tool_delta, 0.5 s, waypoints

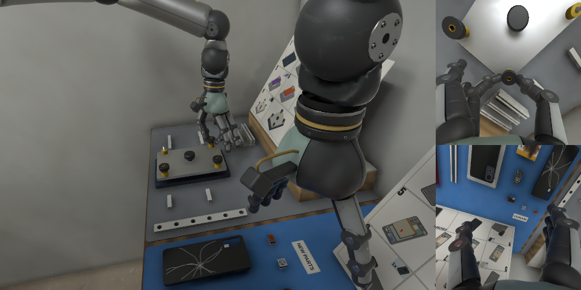R 99 271 225, 0 100 0, -57 0 82, 126, tips 0 -75 145, 23 74 147, 0 74 147, -23 74 147. L -37 397 686, -9 99 -12, -77 0 63, 20, tips 0 21 145, 23 -78 145, 0 -17 146, -23 -78 145. Base. Camera 464, -3 53 85, 100 5 0

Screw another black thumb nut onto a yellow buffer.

R500500500500500500500t500500500i500500500m500500500r500500500 L501499498500500500485t500491497i500500500m500514495r500500500 B500500500
